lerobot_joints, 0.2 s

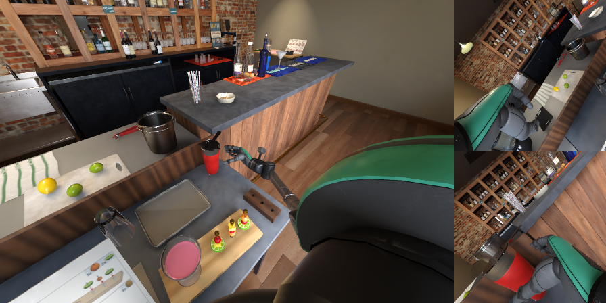R joints 14 23 16 51 119 -41 -24, 575 -407 118, 64 76 -13, 77 -64 0, 96, tips 15 -13 123, 21 106 124, 4 106 125, -13 106 122, -27 101 104. L joints 86 115 -42 122 109 -70 -4, 321 421 580, 35 11 -93, -91 28 -31, 14, tips 15 -27 124, 15 -67 125, 7 -43 74, -10 -40 66, -22 -39 60. Torso joints 458. Base. Head -36 39. Camera 69 -50 648, 63 -45 -64, -59 -81 0
{"right_j1.pos": 14.1, "right_j2.pos": 22.6, "right_j3.pos": 16.0, "right_j4.pos": 51.5, "right_j5.pos": 118.6, "right_j6.pos": -40.8, "right_j7.pos": -23.7, "right_grip.pos": 100, "right_thumb_x.pos": 15.0, "right_thumb_y.pos": -12.7, "right_thumb_z.pos": 122.8, "right_index_x.pos": 21.0, "right_index_y.pos": 105.6, "right_index_z.pos": 124.0, "right_middle_x.pos": 4.2, "right_middle_y.pos": 106.3, "right_middle_z.pos": 125.2, "right_ring_x.pos": -12.5, "right_ring_y.pos": 106.5, "right_ring_z.pos": 121.9, "right_little_x.pos": -27.0, "right_little_y.pos": 101.3, "right_little_z.pos": 103.8, "left_j1.pos": 85.7, "left_j2.pos": 115.5, "left_j3.pos": -42.0, "left_j4.pos": 122.0, "left_j5.pos": 109.1, "left_j6.pos": -69.7, "left_j7.pos": -3.9, "left_grip.pos": 14, "left_thumb_x.pos": 15.1, "left_thumb_y.pos": -26.5, "left_thumb_z.pos": 123.8, "left_index_x.pos": 15.4, "left_index_y.pos": -66.9, "left_index_z.pos": 125.0, "left_middle_x.pos": 6.6, "left_middle_y.pos": -43.2, "left_middle_z.pos": 74.3, "left_ring_x.pos": -9.6, "left_ring_y.pos": -40.3, "left_ring_z.pos": 65.7, "left_little_x.pos": -21.6, "left_little_y.pos": -39.4, "left_little_z.pos": 59.6, "t1.pos": 458.2, "forward.pos": 0.0, "left.pos": 0.0, "turn_left.pos": 0.0, "pan.pos": -35.9, "tilt.pos": 39.4}

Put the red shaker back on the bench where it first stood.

{"right_j1.pos": 9.4, "right_j2.pos": 26.2, "right_j3.pos": 17.4, "right_j4.pos": 56.4, "right_j5.pos": 119.8, "right_j6.pos": -42.1, "right_j7.pos": -19.7, "right_grip.pos": 100, "right_thumb_x.pos": 15.2, "right_thumb_y.pos": -13.1, "right_thumb_z.pos": 123.0, "right_index_x.pos": 20.9, "right_index_y.pos": 105.9, "right_index_z.pos": 124.0, "right_middle_x.pos": 4.3, "right_middle_y.pos": 106.5, "right_middle_z.pos": 125.1, "right_ring_x.pos": -12.4, "right_ring_y.pos": 106.4, "right_ring_z.pos": 122.0, "right_little_x.pos": -28.0, "right_little_y.pos": 104.3, "right_little_z.pos": 101.9, "left_j1.pos": 85.7, "left_j2.pos": 115.5, "left_j3.pos": -42.0, "left_j4.pos": 122.1, "left_j5.pos": 109.1, "left_j6.pos": -69.7, "left_j7.pos": -3.8, "left_grip.pos": 14, "left_thumb_x.pos": 15.1, "left_thumb_y.pos": -26.5, "left_thumb_z.pos": 123.8, "left_index_x.pos": 15.3, "left_index_y.pos": -66.8, "left_index_z.pos": 125.0, "left_middle_x.pos": 6.6, "left_middle_y.pos": -43.1, "left_middle_z.pos": 74.3, "left_ring_x.pos": -9.6, "left_ring_y.pos": -40.3, "left_ring_z.pos": 65.7, "left_little_x.pos": -21.4, "left_little_y.pos": -39.2, "left_little_z.pos": 58.9, "t1.pos": 458.3, "forward.pos": 0.1, "left.pos": -0.1, "turn_left.pos": 0.0, "pan.pos": -35.8, "tilt.pos": 39.4}
